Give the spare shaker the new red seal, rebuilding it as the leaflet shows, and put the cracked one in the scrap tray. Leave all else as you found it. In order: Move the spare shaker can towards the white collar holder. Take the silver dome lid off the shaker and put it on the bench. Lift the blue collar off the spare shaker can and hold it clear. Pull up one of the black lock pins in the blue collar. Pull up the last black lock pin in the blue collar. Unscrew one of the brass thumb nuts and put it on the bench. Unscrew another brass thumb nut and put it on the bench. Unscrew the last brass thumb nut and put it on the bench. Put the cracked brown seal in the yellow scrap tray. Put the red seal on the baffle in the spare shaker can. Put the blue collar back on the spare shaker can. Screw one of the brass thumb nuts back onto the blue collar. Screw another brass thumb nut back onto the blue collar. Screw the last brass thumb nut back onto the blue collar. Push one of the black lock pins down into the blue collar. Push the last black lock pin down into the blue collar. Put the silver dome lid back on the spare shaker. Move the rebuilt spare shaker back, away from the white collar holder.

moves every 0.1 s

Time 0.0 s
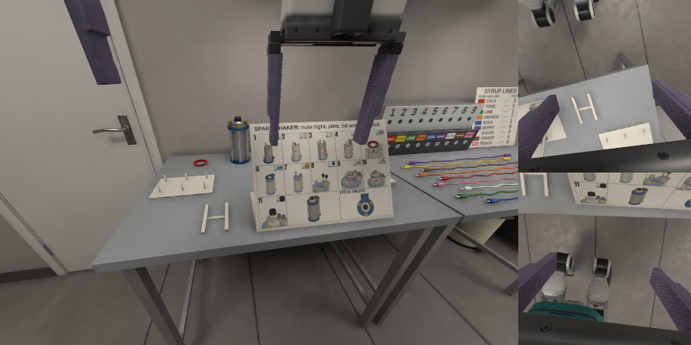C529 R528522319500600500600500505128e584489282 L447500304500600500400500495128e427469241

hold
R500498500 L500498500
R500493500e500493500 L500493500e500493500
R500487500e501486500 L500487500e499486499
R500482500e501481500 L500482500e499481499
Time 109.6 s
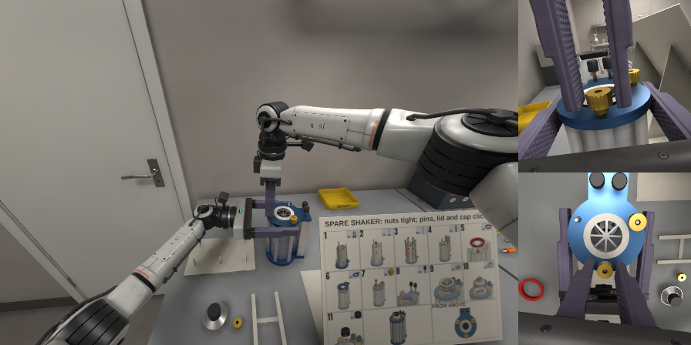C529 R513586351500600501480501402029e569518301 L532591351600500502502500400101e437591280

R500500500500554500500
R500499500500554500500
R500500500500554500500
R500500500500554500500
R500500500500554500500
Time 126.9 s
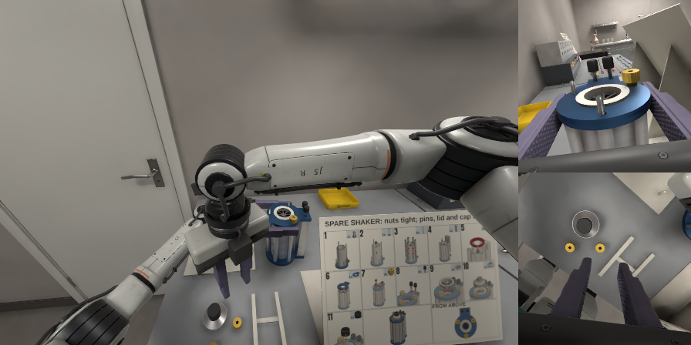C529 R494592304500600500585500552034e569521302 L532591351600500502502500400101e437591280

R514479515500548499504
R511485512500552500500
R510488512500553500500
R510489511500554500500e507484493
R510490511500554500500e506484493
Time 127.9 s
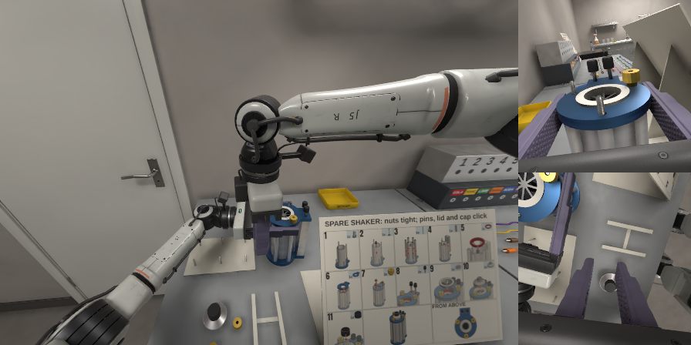C529 R506579317500600500506500400030e577504295 L532591351600500502502500400101e437590280

R512494513500554500500e504487492
R512494513501554500500
R512495513501554500500
R512496513500554500500
R512497514500554500500
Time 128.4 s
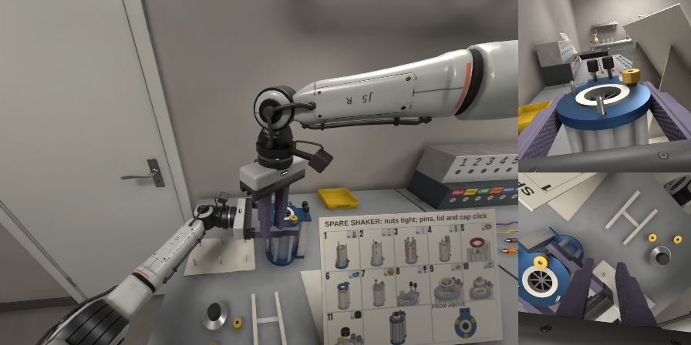C529 R513576325500600500416500445030e579499291 L532591351600500502502500400101e437591280

R512497514500554500500e499489492
R512498513500554500500e498488492
R512498514500554500500e497490493
R513499514500554500500
R513500513500554500500
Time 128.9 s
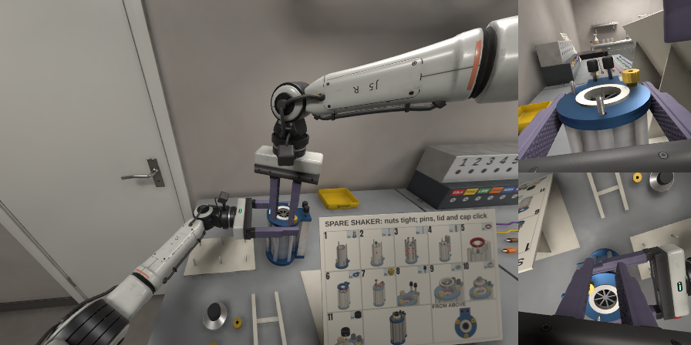C529 R520575332499600500411500545030e578493287 L532591351600500502502500400101e437591280

R512501513500553500500e502501501
R512501514500554499500e506508505
R513502514500554499500e507510506
R512503513500553500500e504505503
R511506511500546500500
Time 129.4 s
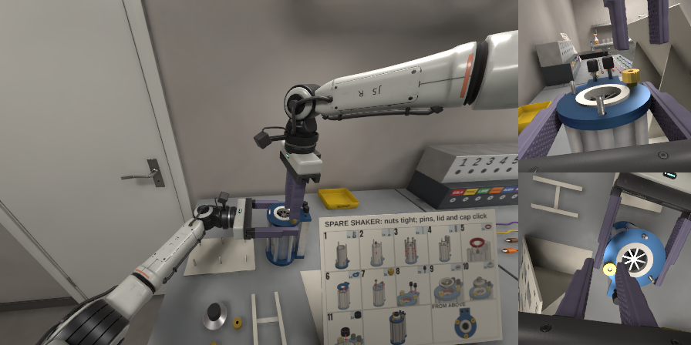C529 R527577340499600500492500600030e580496288 L532591351600500502502500400101e437591280

R509508510500537500500
R505509506500524500500
R503509503500511499500
hold
R500501500501501500500
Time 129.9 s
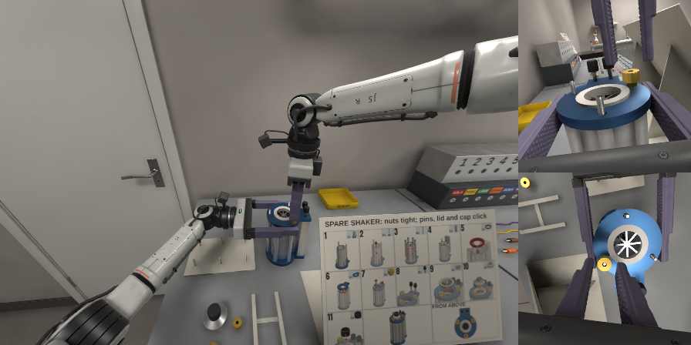C529 R529581342500600500523500597030e579496289 L532591351600500502502500400101e437591280

R500500500
hold
hold
R500501500
R500503500
R499508501
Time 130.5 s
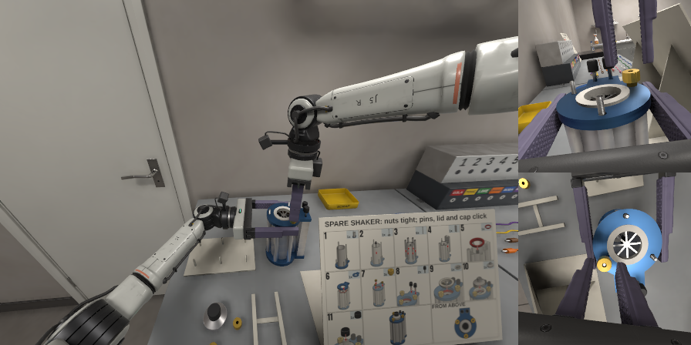C529 R529582342500600501523499597030e579496289 L532591351600500502502500400101e437591280

R499512501
R500512500
R500510499
R500505500
hold
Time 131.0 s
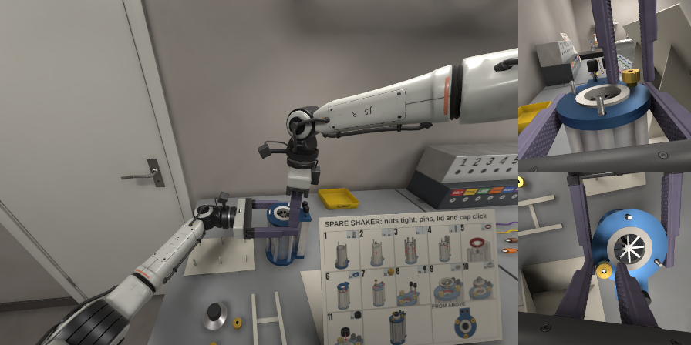C529 R529586342500600500523500597030e579498290 L532591351600500502502500400101e437591280

R500500500
R500500500500500500480
R500500500
hold
hold
hold
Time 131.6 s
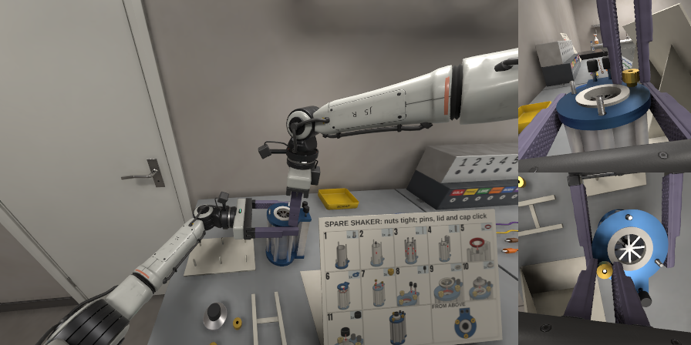C529 R529587342500600500523500597020e579498290 L532591351600500502502500400101e437591280

hold
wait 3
R500500501500477500500e507510505
R500500501500453500500
R500500501500446500500
R500500501500446500500
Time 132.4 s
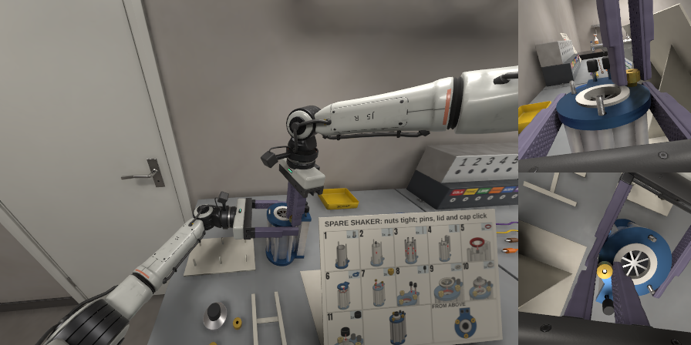C529 R529586342500600500458500591020e583502292 L532591351600500502502500400101e437591280

R500499501500446500500
R500499501500446500500
R500499501500445500500
R500499500500445500500
R500499500500446500500
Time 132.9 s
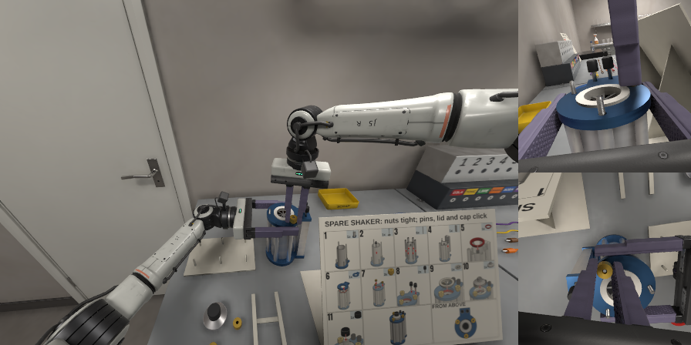C529 R529586342500600500400500509020e586509295 L532591351600500502502500400101e437591280

R500499501500446500500
R500499501500446500500
R500499500500446500500
R500499500500446500500e501505502
R500499500500446500500
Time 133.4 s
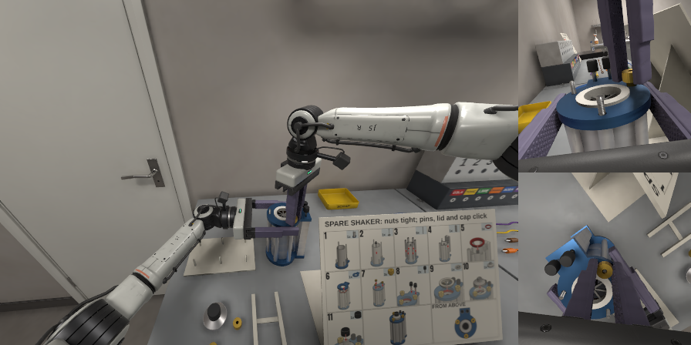C529 R529586342500600500442500419020e588514296 L532591351600500502502500400101e437591280

R500499501500446500500
R500499501500446500500
R500499500501446500500
R500499500501446500500e501504501
R500499501500446500500
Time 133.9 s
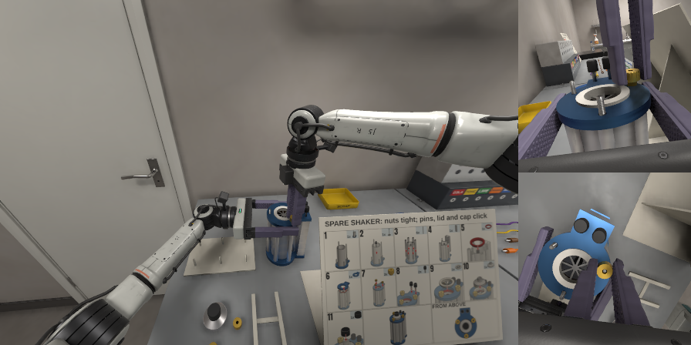C529 R529586342500600500541500409020e589518297 L532591351600500502502500400101e437590280

R500499501500446500500
R500499501501446500500
R500499501501446500500
R500499501501446500500e500502501
R500499501501446500500
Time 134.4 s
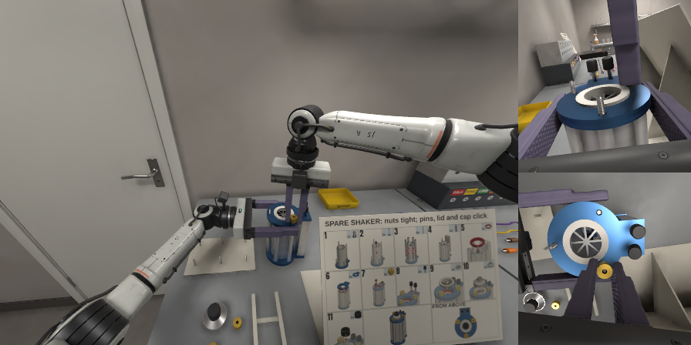C529 R529586342500600500599500489020e590521298 L532591351600500502502500400101e437591280

R499499501501446500500
R499499501501449500514
R499499501500469500509
R499499501500490500500
hold
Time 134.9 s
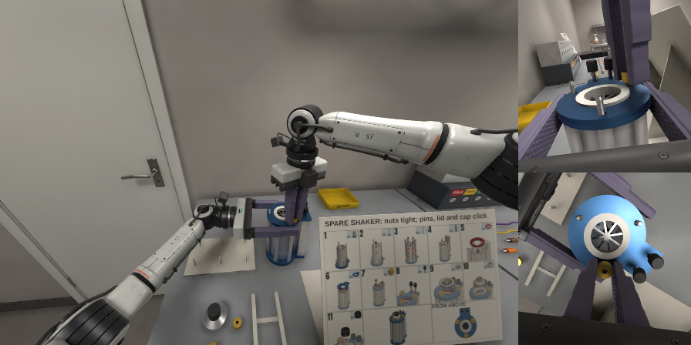C529 R529586342500600500588500547030e590523299 L532591351600500502502500400101e437591280

R500499501501500500500
R500501499
R500501499
hold
R500500500500500500505
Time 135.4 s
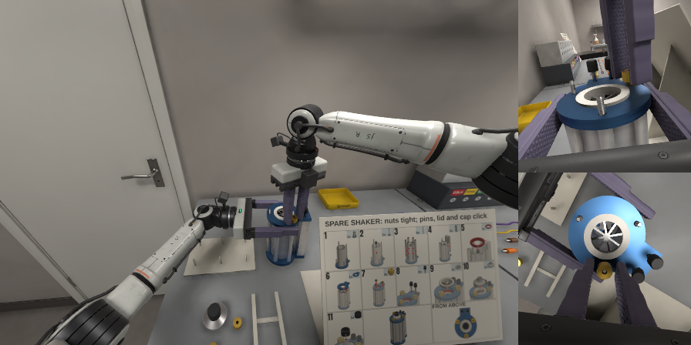C529 R529586342500600500588500547029e590523299 L532591351600500502502500400101e437591280

hold
R500500500500504500500
R500500500500523500500
R500500500500544500500e500493498
R500500500500553501500
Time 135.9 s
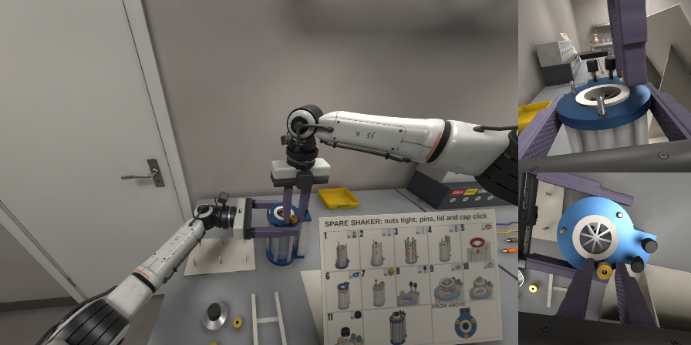C529 R529586342500600501600500503029e590522298 L532591351600500502502500400101e437591280

R500500500500554501500
R500500500500554500500
R500500500500554500500
R500500500500554500500e499493498
R500500500500554501500
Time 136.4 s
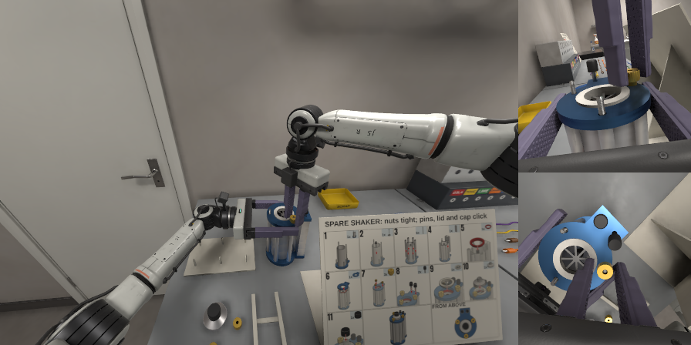C529 R529586342500600500553500415029e589519298 L532591351600500502502500400101e437591280

R499500500500554501500
R500500500500554500500e498492498
R500500500500554500500
R500499500500554500500
R500500500500554500500
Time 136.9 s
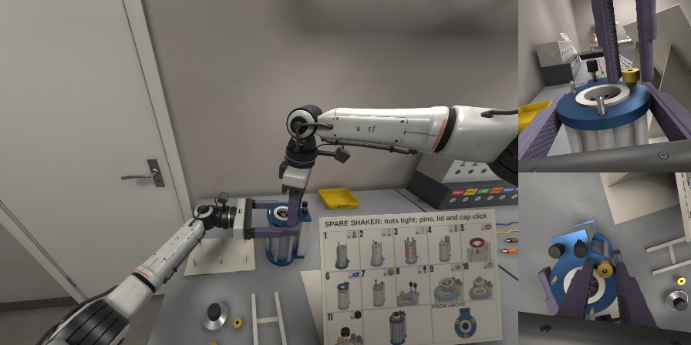C529 R529586342500600500453500412029e588515297 L532591351600500502502500400101e437591280

R500500500500554500500e498491497
R500500500500554501500
R500500500500554500500
R500500500500554500500
R500499500501554500500e496489496
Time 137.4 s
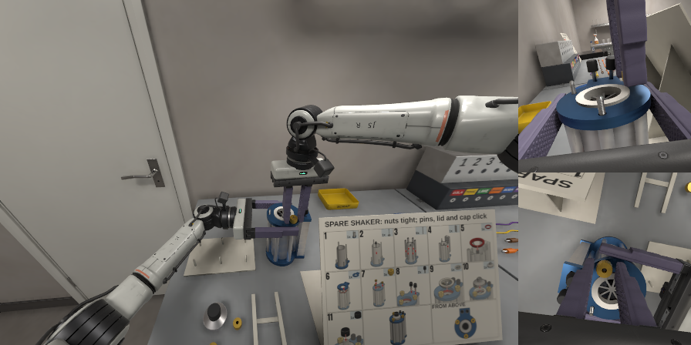C529 R529586342500600500400500496029e587511296 L532591351600500502502500400101e437590280

R500500499500554500500
R500500500500554500500
R500500501500554500500
R500500500500554500500
R500500500500554500500e493488496
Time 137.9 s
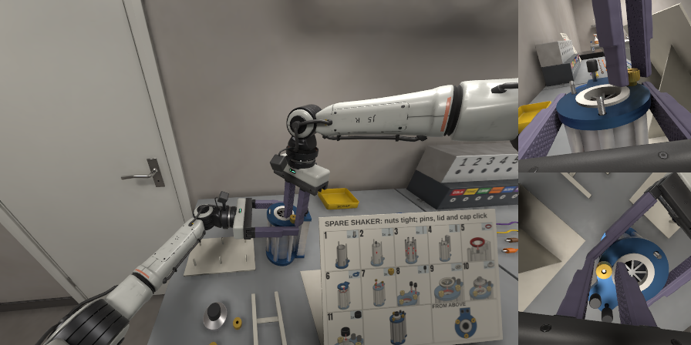C529 R529586342500600500446500584029e585506294 L532591351600500502502500400101e437591280

R500500500500554500500
R500500500500554500500
R500500500500550500500
R500500500500530500500
R500499500500510500500
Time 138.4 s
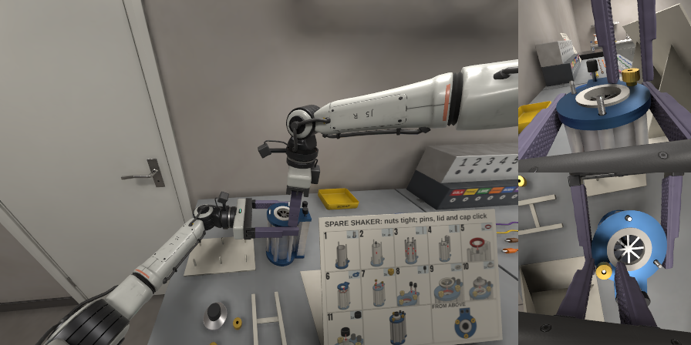C529 R529586342500600500523500597029e581501292 L532591351600500502502500400101e437591280

hold
hold
hold
R500501500500500500484
hold
hold
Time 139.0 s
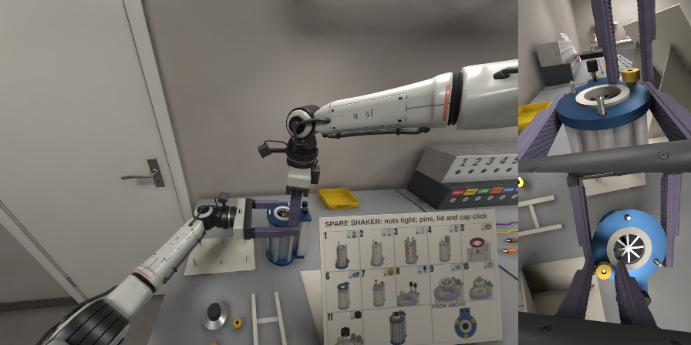C529 R529586342500600500523500597029e581501292 L532591351600500502502500400101e437591280

hold
hold
R500500500
hold
hold
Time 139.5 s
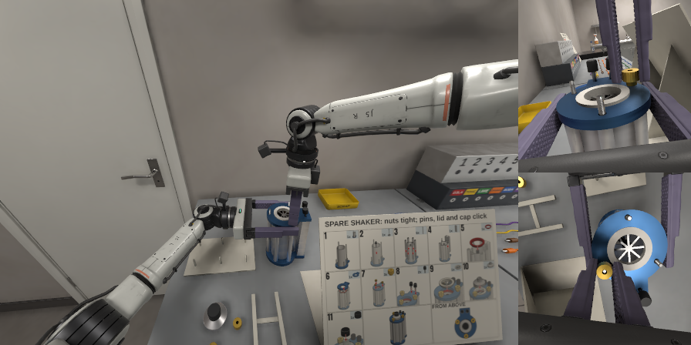C529 R529586342500600500523500597020e581501292 L532591351600500502502500400101e437591280

R500500500500496500490
R500500500500477500500
R500500500500456500500
R500500500500447500500
R500500500500446500500e506508503
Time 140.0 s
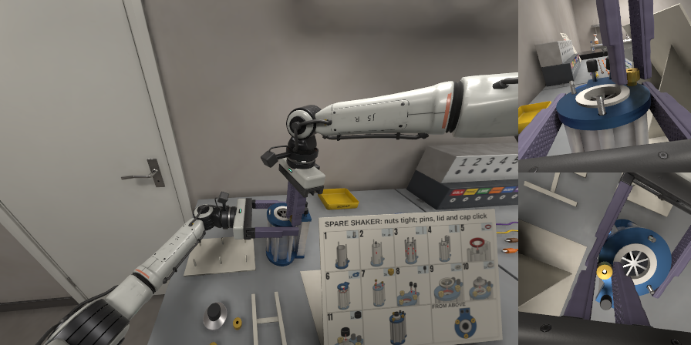C529 R529586342500600500458500591020e584504293 L532591351600500502502500400101e437591280

R500500500500446500500
R500500501500446500500
R500500501500446500500
R500500501500446500500
R500500501500446500500
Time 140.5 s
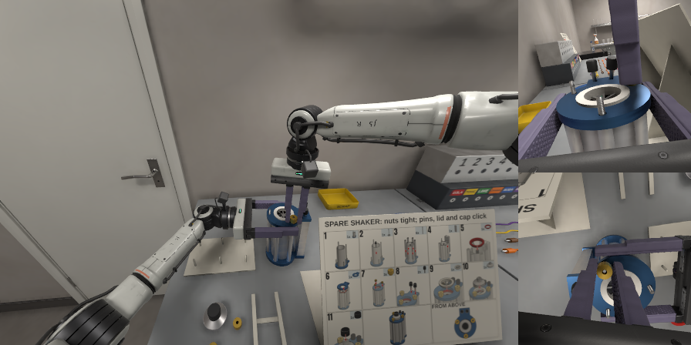C529 R529586342500600500400500509020e587510295 L532591351600500502502500400101e437591280

R500500501500446500500e502507502
R500500501500446500500
R499500501500446500500
R499500501500446500500
R499500501500446500500
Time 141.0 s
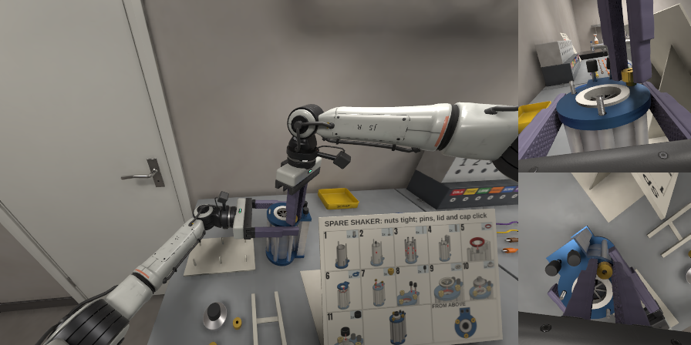C529 R529586342500600500442500419020e588514296 L532591351600500502502500400101e437591280

R499500501500446500500e501505502
R499500501500446500500
R499500500500446500500
R499500500500446500500
R499500500500446500500
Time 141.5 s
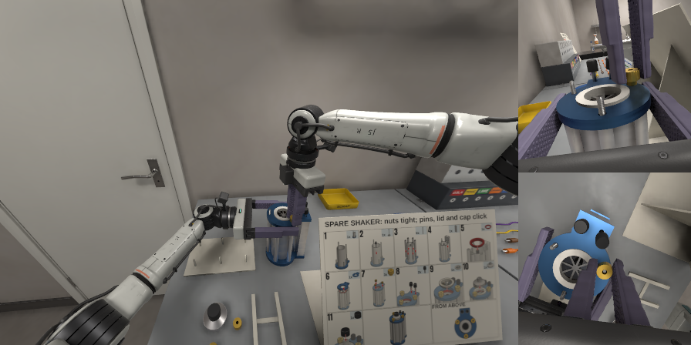C529 R529586342500600500541500409020e589518297 L532591351600500502502500400101e437591280

R499500500500446500500e500504501
R499500500500446500500
R499500500500446500500
R499500500500446500500
R499500500500446500500
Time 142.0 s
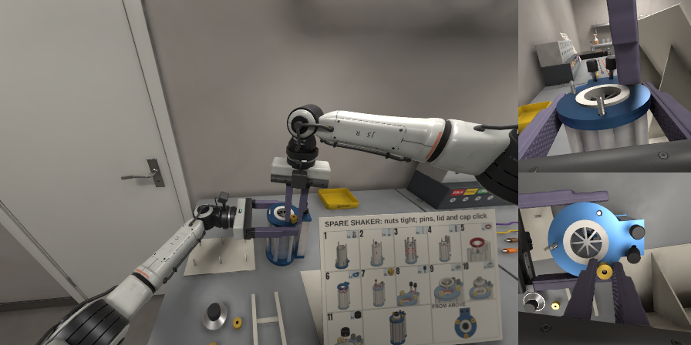C529 R529586342500600500599500489020e590522298 L532591351600500502502500400101e437591280

R499500500500446500500e501503500
R500500500500449500514
R500500500500469500509
R500500500500490500500
hold
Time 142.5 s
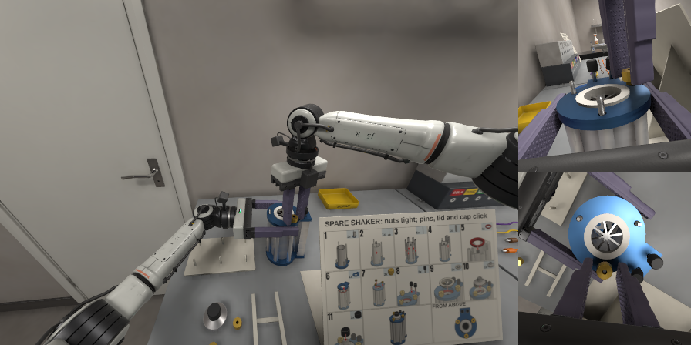C529 R529586342500600500588500547029e590523299 L532591351600500502502500400101e437591280

R500500500500500500500
hold
R500500500500504500500
R500500500500523500500
R500500500500544500500
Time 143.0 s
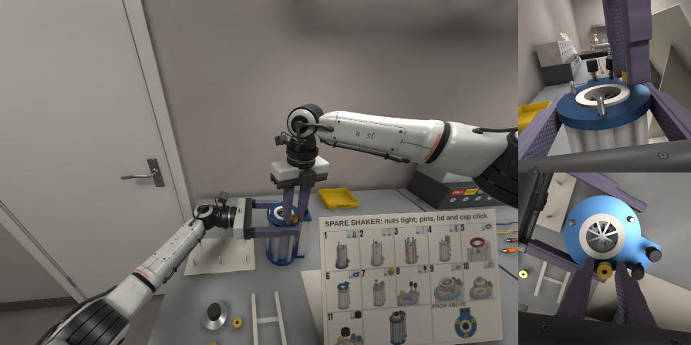C529 R529586342500600500597500524029e590523299 L532591351600500502502500400101e437591280

R500500500500553500500
R500500500500554500500e500493498
R500500500500554500500
R500500499500554500500
R500500500500554501500
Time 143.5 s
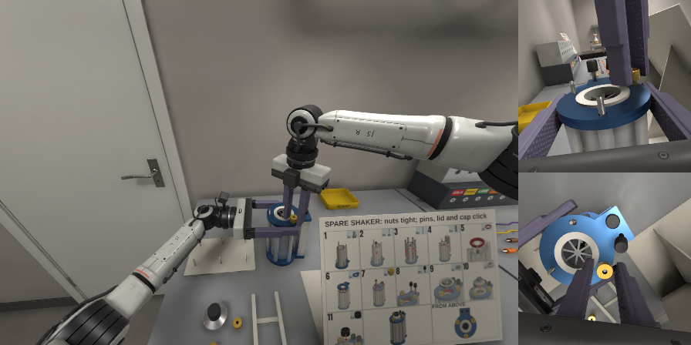C529 R529586342500600500569500428029e589520298 L532591351600500502502500400101e437591280

R500500500500554501500e500493498
R500500500500554500500
R499500500500554500500
R500500500500554500500
R501500500500554500500e499491497
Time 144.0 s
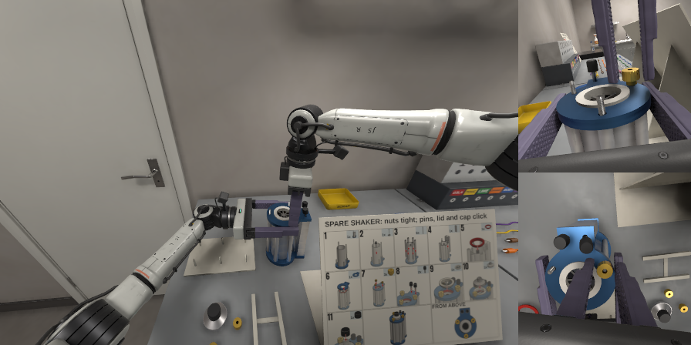C529 R529586342500600500473500404029e589517297 L532591351600500502502500400101e437591280

R500500500500554500500
R500499500500554500500
R500500500500554500500
R500500500501554500500
R500500500500554500500e497489496
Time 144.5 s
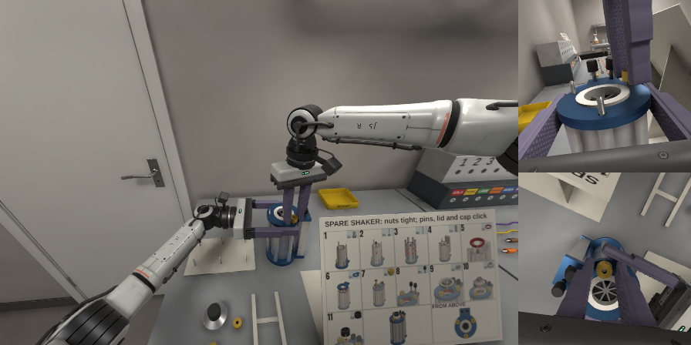C529 R529586342500600500403500475029e588512296 L532591351600500502502500400101e437591280

R500500500500554500500
R500499500500554500500
R500500500500554500500
R500500500500554500500
R500500500500554500500
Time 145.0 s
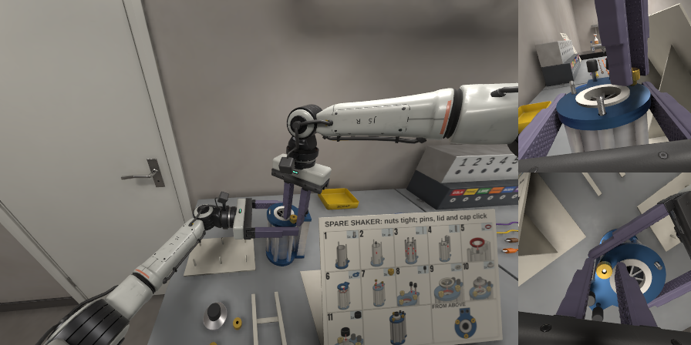C529 R529586342500600500430500571029e585507294 L532591351600500502502500400101e437591280

R500500500500554500500e493488495
R500500500500554500500
R500499500500554500500
R500500500500550500500
R500500500500531500500
